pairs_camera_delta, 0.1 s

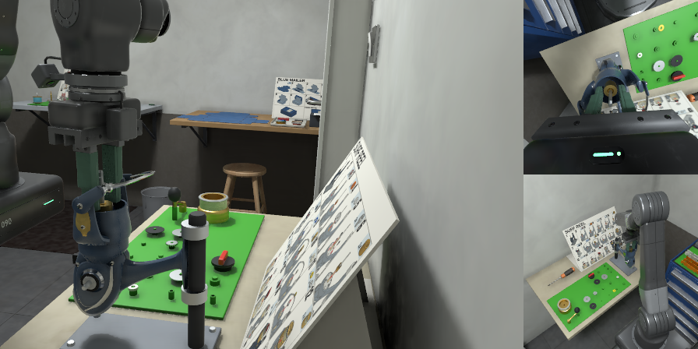R -202 27 555, -5 97 25, 35 -22 91, 29. Base. Camera 373, 5 -97 -25

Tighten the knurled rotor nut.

position x=+0 y=-7 z=-2 rotation rx=+0.3 ry=-4.1 rz=-1.0 | base forward=+0 left=+0 turn_left=+0.0
